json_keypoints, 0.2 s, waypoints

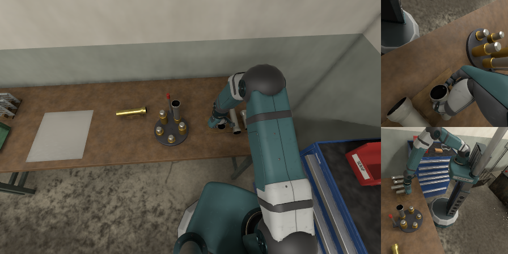R 514 247 884, 49 -40 -78, -41 68 -61, 24, tips 16 21 124, 15 76 125, 7 44 67. Base. Camera 0 200 1737, 44 20 -88, 42 -91 0
{"arm": {"points": [455.4, 294.6, 977.3, 523.3, 231.8, 897.7, 505.2, 262.0, 870.8], "thumb": [15.6, 20.6, 124.2], "index": [15.3, 76.2, 125.3], "middle": [6.5, 43.7, 67.4]}, "base": [0.0, 0.0, 0.000]}

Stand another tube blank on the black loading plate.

{"arm": {"points": [465.6, 321.8, 1009.5, 532.6, 266.6, 925.4, 520.6, 286.2, 908.0], "thumb": [16.4, 32.2, 122.1], "index": [16.3, 63.8, 123.3], "middle": [6.5, 43.7, 64.7]}, "base": [0.1, 0.0, 0.000]}
